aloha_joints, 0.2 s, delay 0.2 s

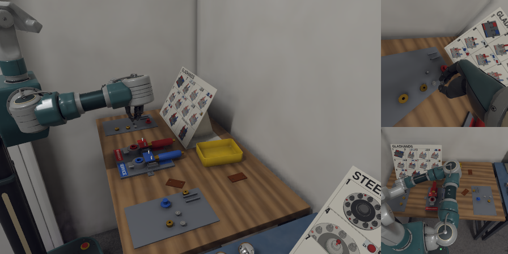R joints 98 19 -105 112 54 -69 85, 497 95 946, 1 -1 -100, 95 31 0, 8, tips 16 35 124, 24 57 126, 7 57 126, -10 41 60, -21 41 54. Torso joints 681. Base. Camera 51 -1087 1530, 49 74 -46, 83 -56 -1
[1.710, 0.339, -1.840, 1.956, 0.934, -1.200, 1.489, 0.08, 0.016, 0.035, 0.124, 0.024, 0.057, 0.126, 0.007, 0.057, 0.126, -0.010, 0.041, 0.060, -0.021, 0.041, 0.054, 0.681, 0.000, 0.000, 0.000]

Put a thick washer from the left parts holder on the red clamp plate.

[1.800, 0.758, -1.927, 2.127, 1.167, -0.806, 0.759, 0.00, 0.016, 0.042, 0.123, 0.023, 0.053, 0.124, 0.007, 0.054, 0.124, -0.010, 0.041, 0.060, -0.021, 0.041, 0.053, 0.681, 0.000, 0.000, 0.000]
